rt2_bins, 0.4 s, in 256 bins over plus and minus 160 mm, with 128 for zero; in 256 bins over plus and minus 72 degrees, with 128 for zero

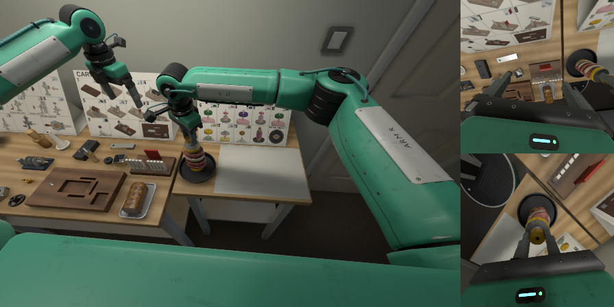R 524 179 189, 0 0 -100, 62 78 0, 31. L 600 403 283, 0 0 -100, -33 -94 0, 110. Base. Head 5 52. Camera 131 8 622, 62 5 -79, 8 -100 0

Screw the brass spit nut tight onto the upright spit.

0 128 128 128 129 128 126 139 128 128 128 128 128 128 0 128 128 128 128 128
